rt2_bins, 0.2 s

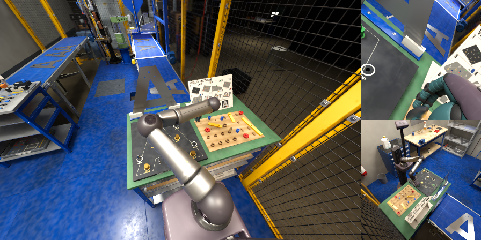R 559 -160 146, 0 0 -100, 100 6 0, 11, tips 15 35 123, 23 61 125, 6 60 124, -10 42 56, -22 42 51. Base. Camera 20 130 758, 66 -20 -72, -29 -96 0

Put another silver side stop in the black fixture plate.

0 146 162 128 128 128 142 255 128 128 128 128 128 128 128 128 128 128 128 128 128 128 128 128 128 128
